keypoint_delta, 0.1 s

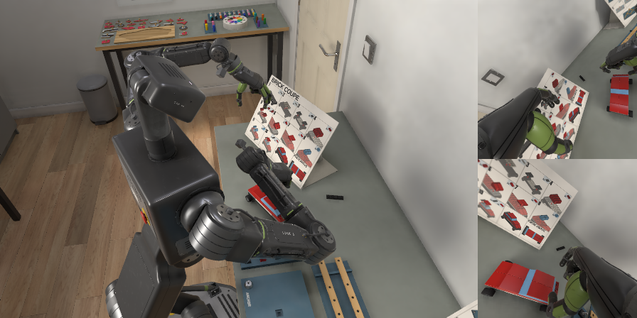R 81 907 845, -1 100 6, 90 -2 44, 35, tips 15 12 111, 15 82 112, 6 44 74, -10 40 66, -21 39 60. L 12 734 1091, 0 100 0, -99 0 15, 75, tips 15 -2 124, 24 -92 125, 6 -92 125, -10 -40 66, -21 -40 59. Base. Camera 1061, -3 68 74, 100 5 0

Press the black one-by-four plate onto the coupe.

R542477508499499512496500498t501500500i500500500m500500500r500500499l500500500 L501500500504501499495501501t500500500m500500500l500500500 B500500500
